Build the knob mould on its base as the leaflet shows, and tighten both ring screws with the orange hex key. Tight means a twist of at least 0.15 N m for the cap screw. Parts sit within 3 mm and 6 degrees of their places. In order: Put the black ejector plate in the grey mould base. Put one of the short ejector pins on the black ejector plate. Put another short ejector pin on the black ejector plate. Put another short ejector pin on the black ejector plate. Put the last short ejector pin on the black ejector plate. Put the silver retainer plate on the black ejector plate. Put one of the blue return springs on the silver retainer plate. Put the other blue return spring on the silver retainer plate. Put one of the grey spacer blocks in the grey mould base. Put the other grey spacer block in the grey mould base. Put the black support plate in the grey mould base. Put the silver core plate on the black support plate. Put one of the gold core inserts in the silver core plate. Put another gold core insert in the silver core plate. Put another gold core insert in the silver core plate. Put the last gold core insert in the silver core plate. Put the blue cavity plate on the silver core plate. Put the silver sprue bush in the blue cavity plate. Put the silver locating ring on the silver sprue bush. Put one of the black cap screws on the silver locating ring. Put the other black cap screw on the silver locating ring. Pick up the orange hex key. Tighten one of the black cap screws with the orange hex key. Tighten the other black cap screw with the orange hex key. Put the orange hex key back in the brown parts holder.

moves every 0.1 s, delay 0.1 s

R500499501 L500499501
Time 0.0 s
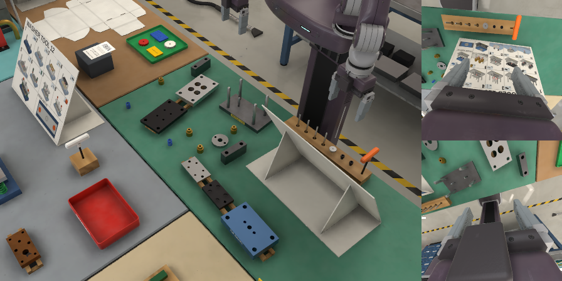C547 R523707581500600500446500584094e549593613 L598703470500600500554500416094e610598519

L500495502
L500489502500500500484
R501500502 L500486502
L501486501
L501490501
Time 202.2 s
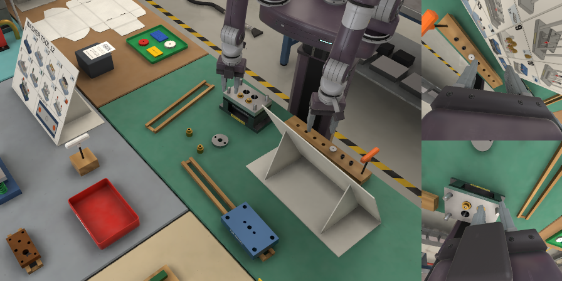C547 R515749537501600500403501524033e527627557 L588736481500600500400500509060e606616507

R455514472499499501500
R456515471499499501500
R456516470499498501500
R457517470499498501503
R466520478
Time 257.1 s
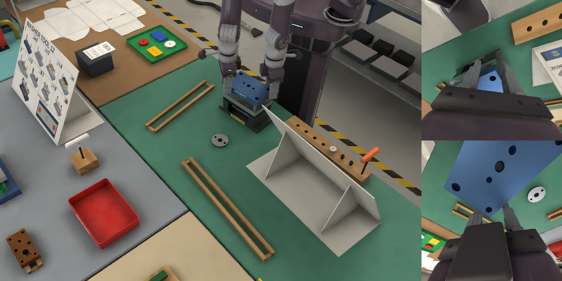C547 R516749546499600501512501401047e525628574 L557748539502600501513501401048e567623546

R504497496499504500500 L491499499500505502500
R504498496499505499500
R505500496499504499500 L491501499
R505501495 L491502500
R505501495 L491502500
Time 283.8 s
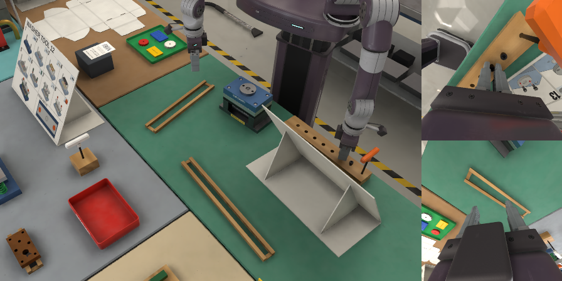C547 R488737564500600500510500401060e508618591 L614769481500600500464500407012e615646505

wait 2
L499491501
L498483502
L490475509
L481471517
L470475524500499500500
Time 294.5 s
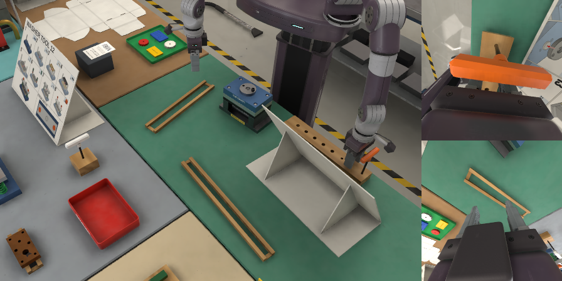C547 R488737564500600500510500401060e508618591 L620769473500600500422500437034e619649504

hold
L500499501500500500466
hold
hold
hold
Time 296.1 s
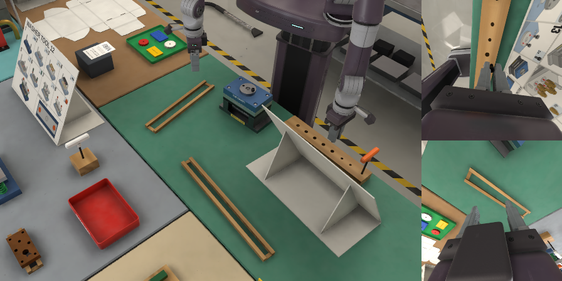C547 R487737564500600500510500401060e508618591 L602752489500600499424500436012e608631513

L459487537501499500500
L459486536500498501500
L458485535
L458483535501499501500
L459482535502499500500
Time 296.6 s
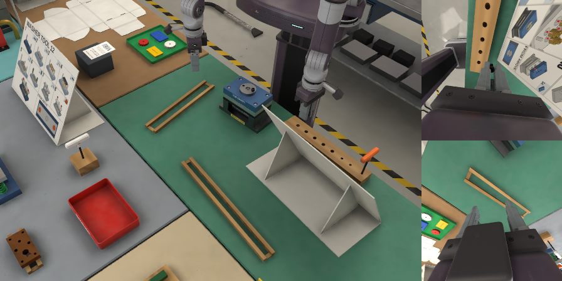C547 R487737564500600500510500401060e508618591 L580745507500600499426499433012e591622525

L460482535501498500500
L461482536501498501500
L461483538
L460484537501499501500
L458484535501498501500
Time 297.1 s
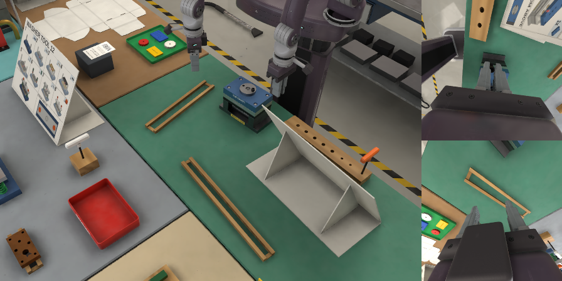C547 R487737564500600500510500401060e508618591 L556735528500600499428499431012e577613545

L457484535
L459487534501499500500
L463492532501498500500
L471507524
L482523515
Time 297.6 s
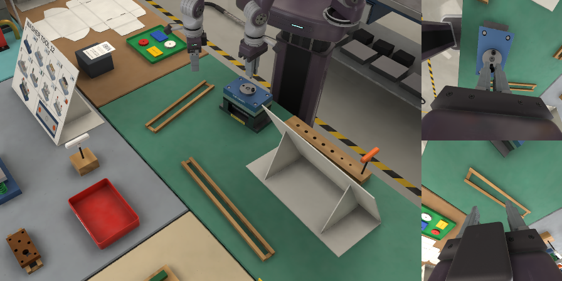C547 R487737564500600500510500401060e508618591 L536730543501600499430500429012e569612556

L492524507
L498518503
L501510502
L501505502500500501500
hold
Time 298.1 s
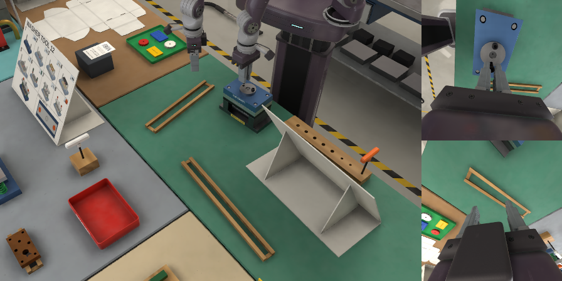C547 R487737564500600500510500401060e508618591 L533740546500600500430500429012e562620557

hold
L501500500
hold
hold
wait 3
L502499500
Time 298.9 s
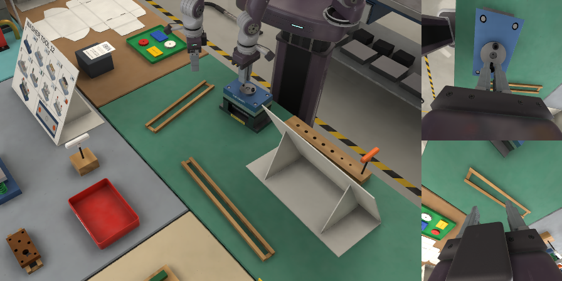C547 R487737564500600500510500401060e508618591 L533740546500600500430500429012e562620556

hold
hold
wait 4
L501501501
L501504502
L500505502
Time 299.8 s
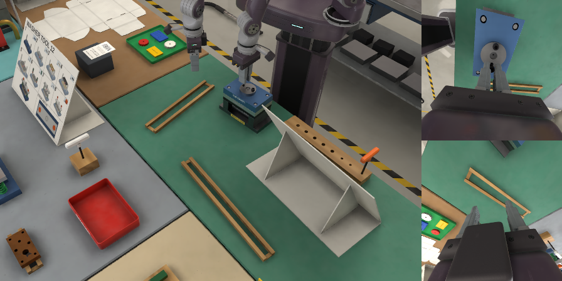C547 R487737564500600500510500401060e508618591 L533741546500600500430500429012e562620556

L500503501
L500502500
L501502500
L501503500
L501503500
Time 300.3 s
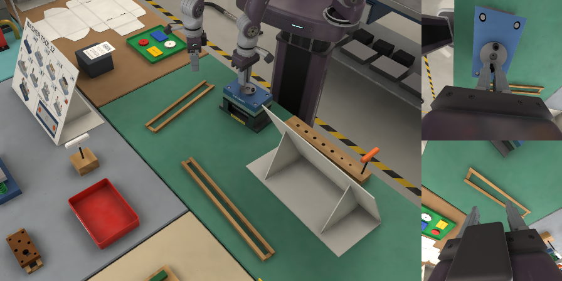C547 R487737564500600500510500401060e508618591 L532743546500600500430500429012e560622556

L501503500
L502503500
L502503501
L501502501
L500501501
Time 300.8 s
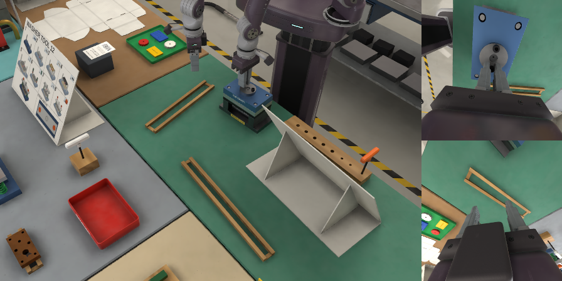C547 R487737564500600500510500401060e508618591 L533745546500600500430500429013e559624556

L501499501
hold
hold
hold
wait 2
L500499501500500500514
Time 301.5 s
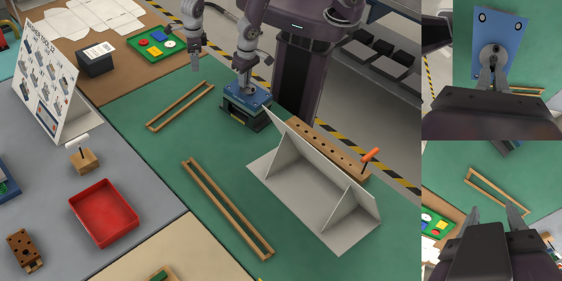C547 R487737564500600500510500401060e508618591 L533745546500600500430500429012e559624556

L500499501500500500513
hold
hold
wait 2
L506491497500498500500
L513483492500495500504
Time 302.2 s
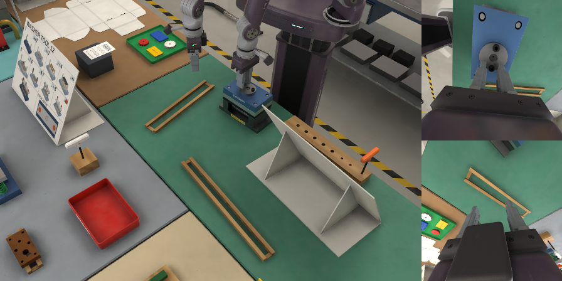C547 R487737564500600500510500401060e508618591 L532745546500600500430500429025e560623556

L524485480500490500500
L535492469500485500500
L541496464500482500500
L542497464500482500500
L541497465500482499500
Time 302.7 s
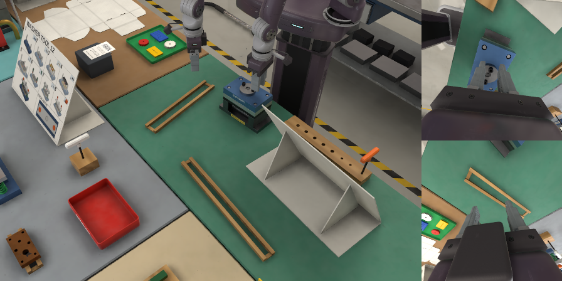C547 R487737564500600500510499401060e508618591 L546739534499600500447500416029e569617548

L540496466499482499500
L541497466499482499504
L542497466499482499500
L541497467499482499500
L540496467500482499500
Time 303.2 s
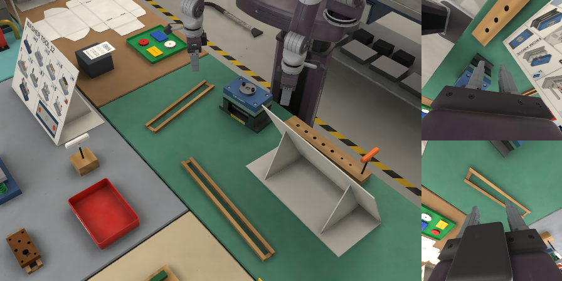C547 R487737564500600500510499401060e508618591 L568738515499600500478500403033e584615535

L541496466500482499500
L542496465499482499500
L541497465499482499500
L541497464499481499505
L542497464499481499500
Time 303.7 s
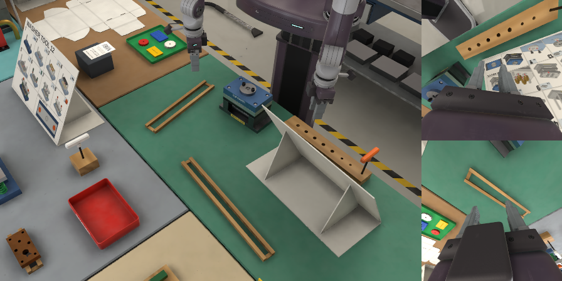C547 R487737564500600500510500401060e508618591 L592736495499600501515501401033e603616523

L543496464500482499500
L542495465500482499500
L540495466499482498500
L540495465499482498500
L539497465499482499500
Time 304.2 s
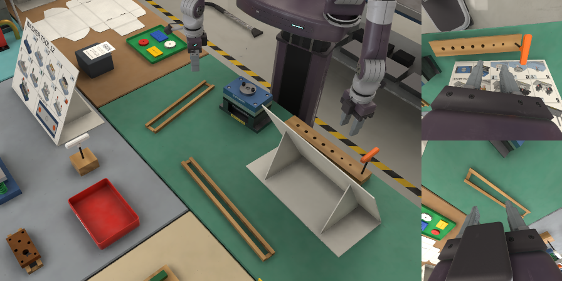C547 R488737564500600500510500401060e508618591 L614734476499600500547501412038e617621516

L531505473500486499500
L521514482500490499500
L512516491
L505513497
L502507500
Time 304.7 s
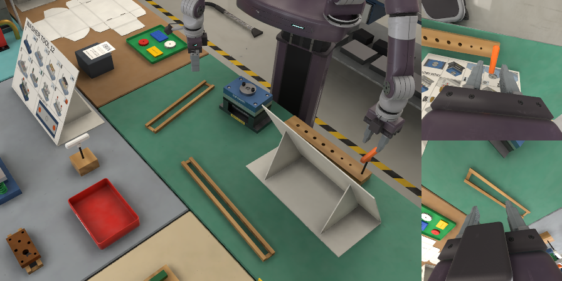C547 R488737564500600500510500401060e508618591 L627738465499600501563501422038e623628510

L501503501499499500500
L500501501
L500500501
hold
hold
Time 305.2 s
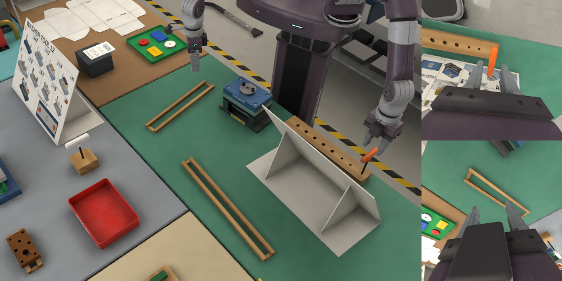C547 R488737564500600500510500401060e508618591 L627741465500600500563500423038e623630510

hold
hold
hold
L499498502
L498498502
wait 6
L501506501
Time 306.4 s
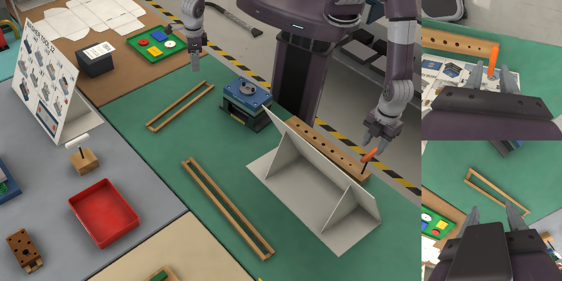C547 R488737564500600500510500401060e508618591 L627741465500600500563500423038e623630510

L502514500500501500500
L502519500
L501519501
L499515502
L498509502
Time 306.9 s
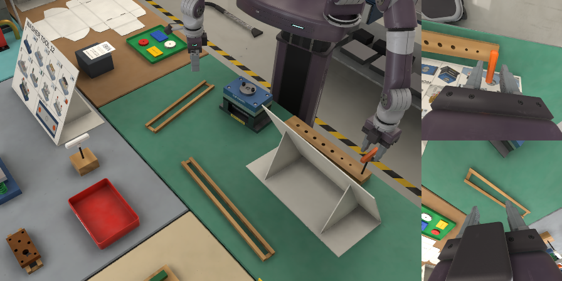C547 R488737564500600500510500401060e508618591 L628749465500600501563501422038e623637506

L499505502
L500502502
hold
hold
hold
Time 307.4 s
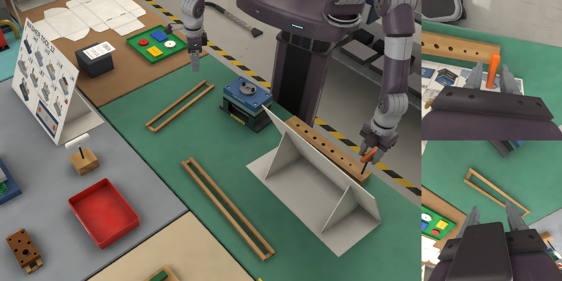C547 R488737564500600500510500401060e508618591 L627752465500600500563500422038e623638506

L500499501500500500462
hold
hold
hold
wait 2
L499492501
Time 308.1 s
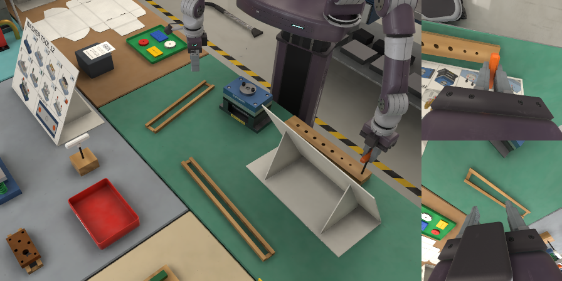C547 R488737564500600500510500401060e508618591 L627752465500600500563500422015e623638506

L500485501
L500480500
L498477501500499500500
L491473506500494500500
L482471514500488500500
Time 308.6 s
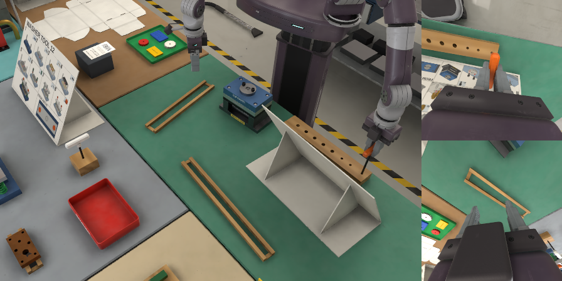C547 R488737564500600500510500401060e508618591 L626742465500600500566500425015e622630510

L471477525500480500500
L463484533500474500500
L461486536501472501500
L461485536501471501500
L461485536501471501500
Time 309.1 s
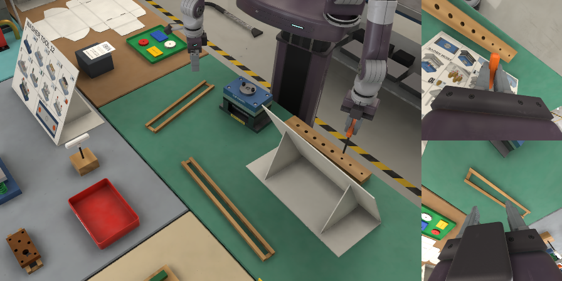C547 R487737564500600500510500401060e508618591 L609733479500600499590499457015e613619518

L462486538501471501500
L461486537501471501500
L460487536501471501500
L460487536501471501500
L460486535501471501500
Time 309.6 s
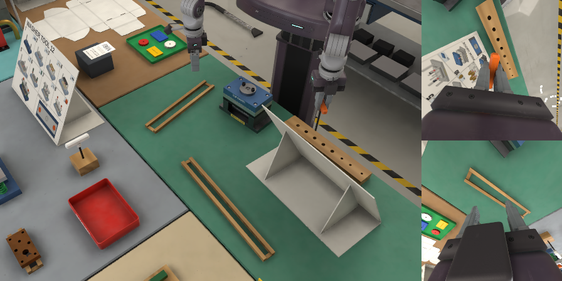C547 R487737564500600500510500401060e508618591 L588726498501600499599500510015e601609531

L461485536501471501500
L462485537501471501500
L461486538501471501500
L459488538501471501500
L459488537501471501500
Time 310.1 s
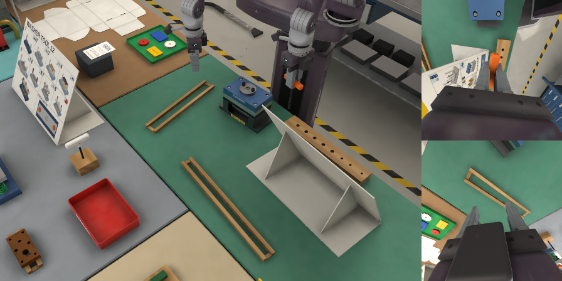C547 R487737564500600500510500401060e508618591 L566718516501600499580500560015e592603545

L460487535501471501500
L461487534501471501500
L463488533501471501500
L468494528500476501500
L476503523500482501500
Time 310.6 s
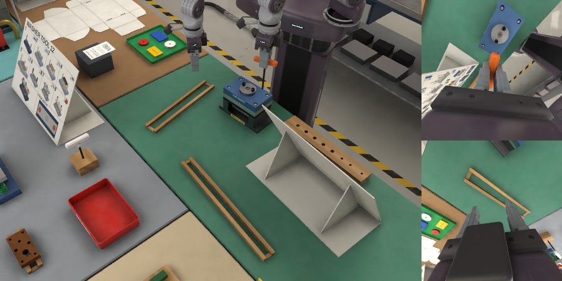C547 R487737564500600500510500401060e508618591 L545712534501600499538500593015e584601556

L487508513501489501500
L496509505
L500508501
L501504501
L501501501
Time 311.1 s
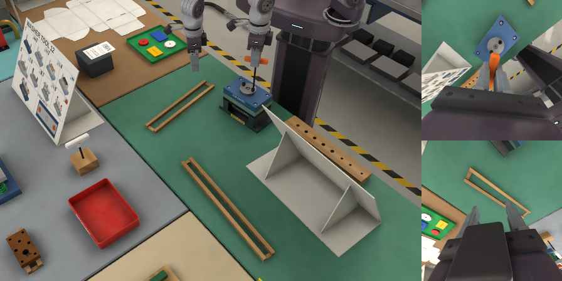C547 R487737564500600500510500401060e508618591 L540716539500600500525500597015e578604558

hold
hold
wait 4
L502500500
hold
L502499500
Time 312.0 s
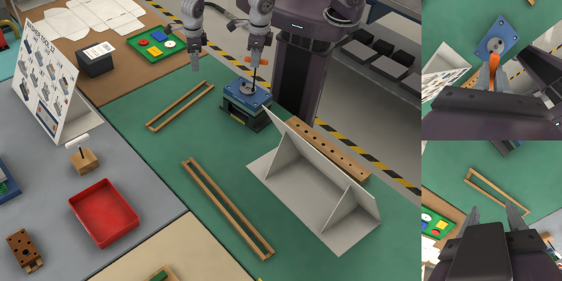C547 R487737564500600500510500401060e508618591 L540717538500600500526500597015e578604557

hold
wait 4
L500500500
L499501500
L499504500
L500505501
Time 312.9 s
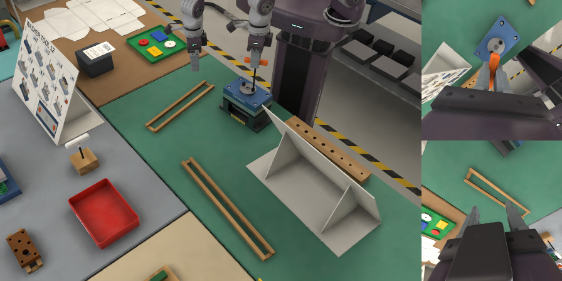C547 R487737564500600500510500401060e508618591 L540718538500600500526500597015e577605557

L501503501
hold
L502500501500500501500
hold
L501500500
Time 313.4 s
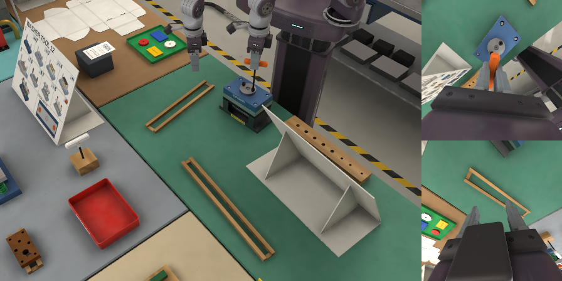C547 R487737564500600500510500401060e508618591 L540719538500600500526500597015e577605557

L501500500500503500500
L501500501500522500500
L501500501499543500500
L502500502499552500500
L502500501500554500500
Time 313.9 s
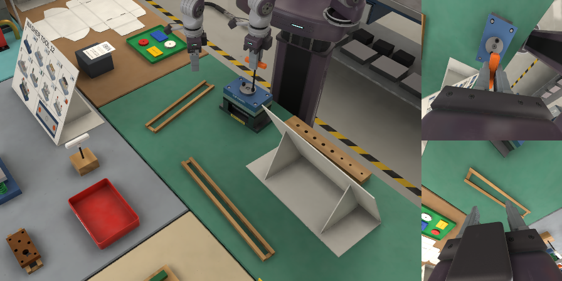C547 R487737564500600500510500401060e508618591 L540719539500600500564500577015e577605557

L501501501500554500500
L501501501500554500500
L501501501500554500500
L501501500500554500500
L501501500500553500500
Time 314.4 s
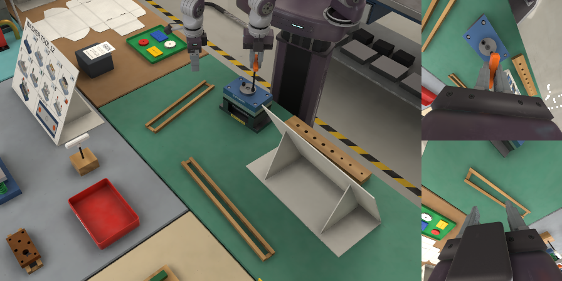C547 R487737564500600500510500401060e508618591 L540719539500600500599500486015e577605557

L501501500500553500500
L501501500499554501500
L501501500499554501500
L501501500499554500500
L500501500500554500500
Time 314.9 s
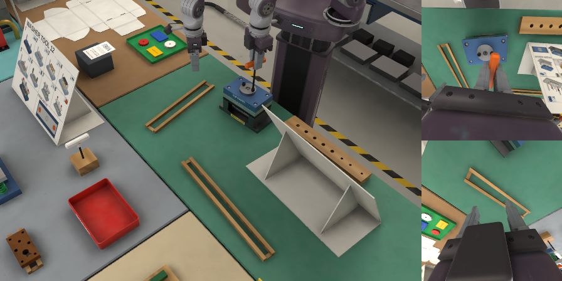C547 R487737564500600500510500401060e508618591 L540719539500600500531500405015e577605557

L500501500500554500500
L500501500500554501500
L500501500500554501500
L500501500500554501500
L500501501500554501500
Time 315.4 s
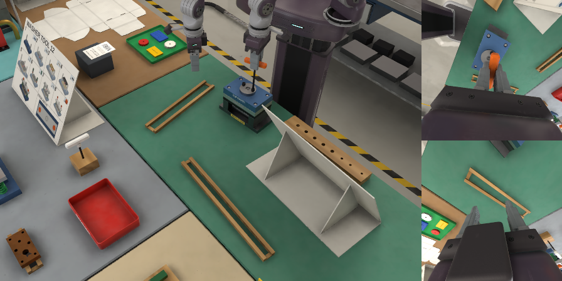C547 R487737564500600500510500401060e508618591 L540719538501600500435501424015e577605557

L499501501500554501500
L499501501500554501500
L500501500500554501500
L500501501500553501500
L500500501500553501500
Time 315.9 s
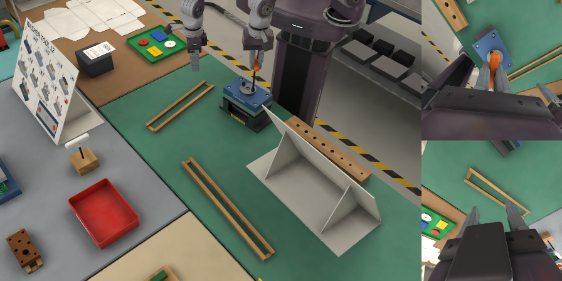C547 R487737564500600500510500401060e508618591 L540719538500600500401500515015e577606557

L500501501500554501500
L500501501500550501500
L500501501500532501500
hold
hold
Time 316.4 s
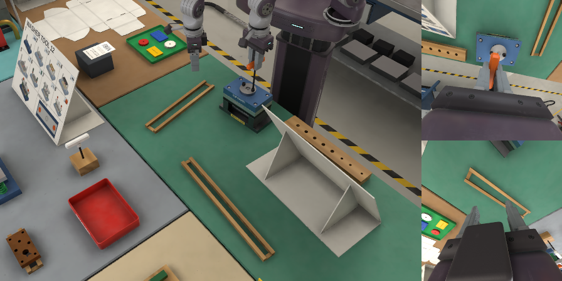C547 R487737564500600500510500401060e508618591 L540719538500600500434500575015e577606557

hold
L500497500
L501493500500496500500
L501493500499478500500
L501495501499458501500
L502498501500449500500
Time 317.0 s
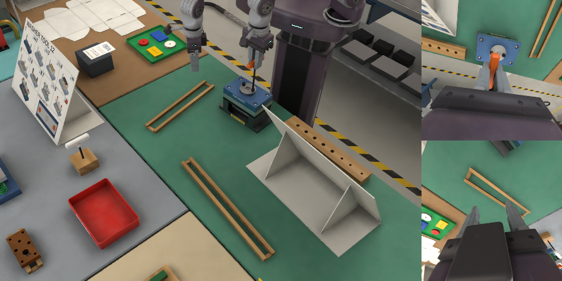C547 R487737564500600500510500401060e508618591 L540717538500600500424500565015e578605557

L502499500500449500500
L501499500500448500500
L501499501500448500500
L501499501500448500500
L502500501500448500500
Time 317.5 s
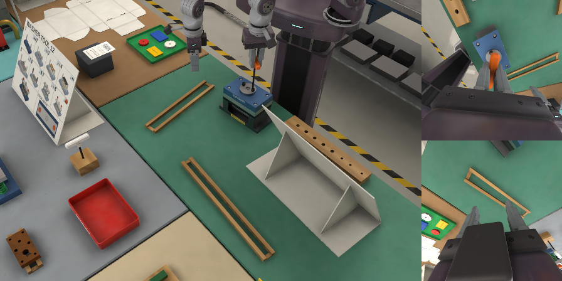C547 R487737564500600500510500401060e508618591 L540717538500600500406500465015e578604557

L502500501500448500500
L502499501501448500500
L502499501501447500500
L501499502500448500500
L501499502500448500500
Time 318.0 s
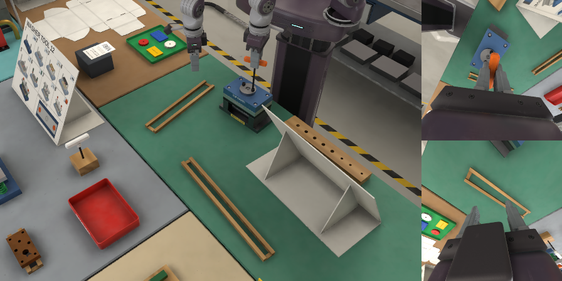C547 R487737564500600500510500401060e508618591 L540717538500600500479500402015e578605557

L501499502500448500500
L502499501500448500500
L502499501500448500500
L501499500500448501500
L500500500500448501500
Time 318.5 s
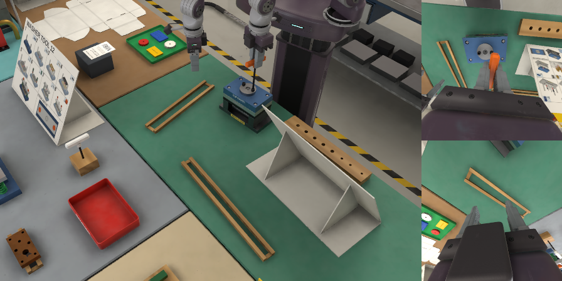C547 R487737564500600500510500401060e508618591 L540717538500600500562500422015e578604558

L500499501500447500500
L500499501500447500500
L500499501500448500500
L500499501500448501500
L501498501500448501500
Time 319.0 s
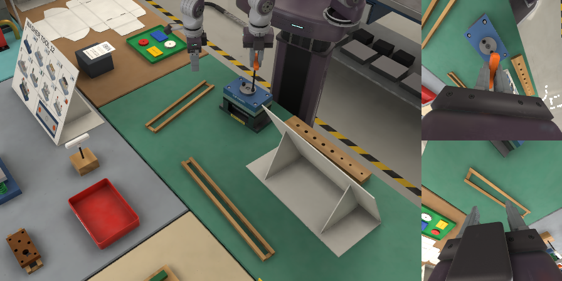C547 R487737564500600500510500401060e508618591 L540717539500600500598500519015e578605558

L501498501500448500500
L501499500500448500500
L500499500500450500500
L500499500500462500500
L501499500500475500500
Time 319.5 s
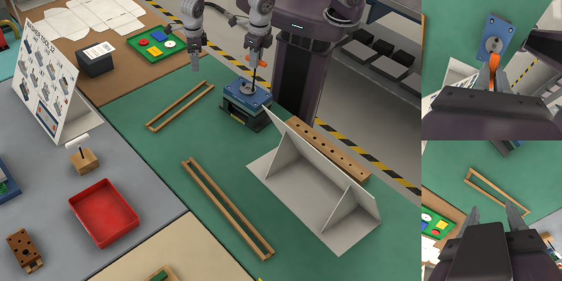C547 R487737564500600500510500401060e508618591 L540717539500600500548500588015e578605558

L501499500500486501500
L501499500499494501500
L501500500499498500500
L501500501
hold
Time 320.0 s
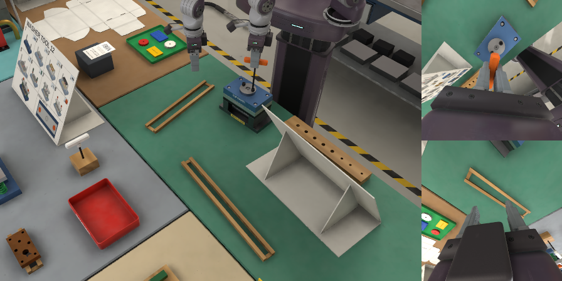C547 R487737564500600500510500401060e508618591 L540717538500600499524501597015e578605558

hold
hold
L501499501501500500500
L501501501
L501504500
L501506500500504500500
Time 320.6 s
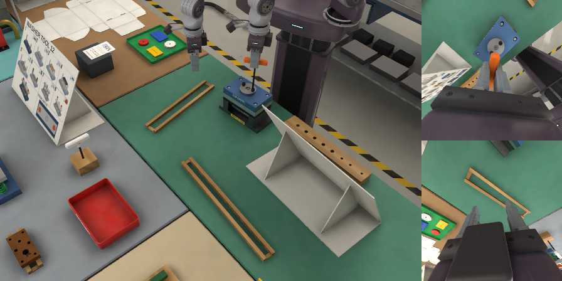C547 R487737564500600500510500401060e508618591 L540718538500600500524500597015e578605557

L501504501500523500500
L501501502500543501500
L501500502500552501500
L501500502500554501500
L501500501500554500500
